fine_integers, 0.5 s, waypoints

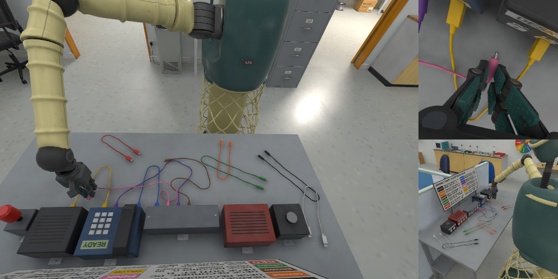R 690 -652 873, -1 0 -100, 10 -100 0, 11. Base. Camera 1024 -234 1593, -64 7 -77, 3 100 6
69022,-65212,87323,-31339,-1502,158,1115,0,0,0

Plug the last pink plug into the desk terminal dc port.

72600,-65928,86323,-31426,-223,1,27,10,1,4
